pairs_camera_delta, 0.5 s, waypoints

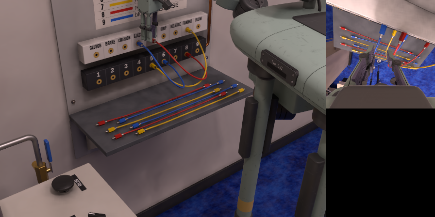R -47 -272 1475, -3 84 55, 58 -43 69, 30. Base. Camera 1637, -1 -85 -53

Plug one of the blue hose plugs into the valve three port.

position x=-49 y=+61 z=-39 rotation rx=+0.0 ry=-19.1 rz=-11.2 | base forward=+0 left=+0 turn_left=+0.0
